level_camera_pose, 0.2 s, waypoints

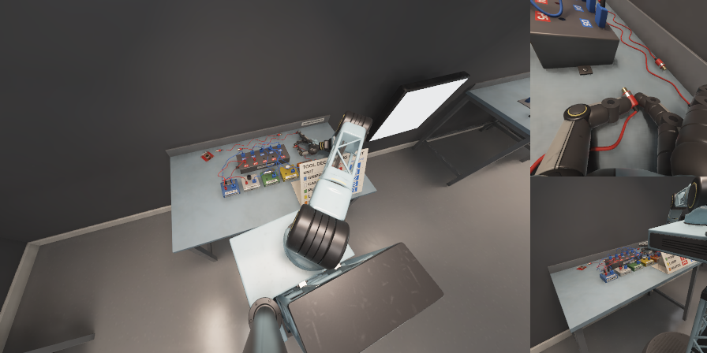R 238 1026 891, -84 47 27, 17 -25 95, 6, tips 0 8 159, 30 125 157, 0 37 181, -30 127 155. Camera 1885, 0 85 53, 100 0 0
R560757473416547527517475595006t500500500i500500500m500500500r500500500

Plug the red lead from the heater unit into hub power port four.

R560757473416547527517476596000t500506500i500501498m500493499r500499500
